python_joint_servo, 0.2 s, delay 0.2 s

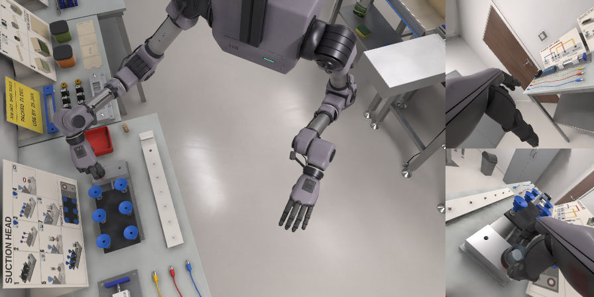R joints 19 31 74 62 -78 -64, 513 -419 93, 0 -1 -100, 58 81 -1, 52, tips 15 13 124, 23 80 125, 5 80 125, -11 40 66, -27 37 59. L joints -30 12 134 -2 -37 14, 398 300 220, 50 0 -87, -87 0 -50, 96, tips 15 12 123, 26 -105 124, 5 -106 125, -16 -106 122, -40 -102 103. Torso joints 617. Base. Camera 847 281 1306, -45 -22 -87, -46 89 1
right.servo_j([0.330, 0.541, 1.298, 1.079, -1.364, -1.125])
right.gripper.move(0.052)
right.move_thumb(0.015, 0.013, 0.124)
right.move_index(0.023, 0.080, 0.125)
right.move_middle(0.005, 0.080, 0.125)
right.move_ring(-0.011, 0.040, 0.066)
right.move_little(-0.027, 0.037, 0.059)
left.servo_j([-0.517, 0.208, 2.333, -0.040, -0.647, 0.242])
left.gripper.move(0.096)
left.move_thumb(0.015, 0.012, 0.123)
left.move_index(0.026, -0.105, 0.124)
left.move_middle(0.005, -0.106, 0.125)
left.move_ring(-0.016, -0.106, 0.122)
left.move_little(-0.040, -0.102, 0.103)
torso.move(0.617)
base.move(0.000, 0.000, 0.000)

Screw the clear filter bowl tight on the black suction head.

right.servo_j([0.752, 0.428, 0.676, 0.891, -1.758, -1.987])
right.move_index(0.024, 0.080, 0.125)
right.move_middle(0.005, 0.081, 0.125)
right.move_ring(-0.012, 0.040, 0.065)
left.servo_j([-0.517, 0.210, 2.333, -0.040, -0.648, 0.243])
